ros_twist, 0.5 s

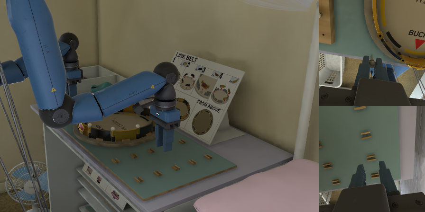R 437 -286 112, 0 0 -100, 0 -100 0, 30. L 358 241 122, 0 1 -100, 0 -100 -1, 13. Base. Camera -214 -1191 648, 54 77 -34, 82 -57 2

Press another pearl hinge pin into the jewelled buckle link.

right_twist: {linear: {x: 0.000, y: 0.000, z: 0.000}, angular: {x: 0.00, y: 0.00, z: 0.00}}
right_gripper: {position: 0.030}
left_twist: {linear: {x: -0.014, y: -0.152, z: -0.008}, angular: {x: 0.00, y: 0.00, z: 0.00}}
left_gripper: {position: 0.000}
cmd_vel: {linear: {x: 0.000, y: 0.000}, angular: {z: 0.000}}
